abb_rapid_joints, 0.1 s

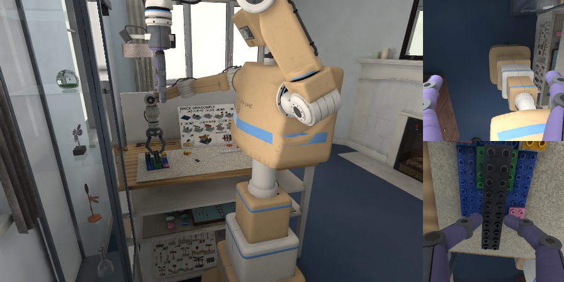R joints 76 46 -92 41 -74 5 -100, 428 -505 98, 0 5 -100, -100 -10 0, 26, tips 0 -22 146, 0 20 146. L joints 154 -4 -144 66 -83 76 -138, 398 182 545, 4 0 -100, 0 -100 0, 126, tips 0 75 146, 0 -74 147. Torso joints 583. Base. Camera 419 797 641, -22 -91 -35, -97 24 -1
T_ROB_R: MoveAbsJ [75.6,45.8,-91.6,41.2,-74.5,5.4,-99.6], vmax, fine, tool0;
T_ROB_R: g_MoveTo 25.8;
T_ROB_R: Set_thumb [0.0,-21.9,145.7];
T_ROB_R: Set_index [0.0,20.5,146.5];
T_ROB_L: MoveAbsJ [154.2,-4.3,-143.5,65.6,-82.9,76.4,-138.3], vmax, fine, tool0;
T_ROB_L: g_MoveTo 126.1;
T_ROB_L: Set_thumb [0.0,74.5,146.0];
T_ROB_L: Set_index [0.0,-74.1,146.5];
Set_torso [583.4];
Set_base [0.0,0.0,0.0];

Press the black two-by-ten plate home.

T_ROB_R: g_MoveTo 17.9;
T_ROB_R: Set_thumb [0.0,-18.4,145.6];
T_ROB_R: Set_index [0.0,15.7,146.2];
Set_base [0.1,0.0,0.0];
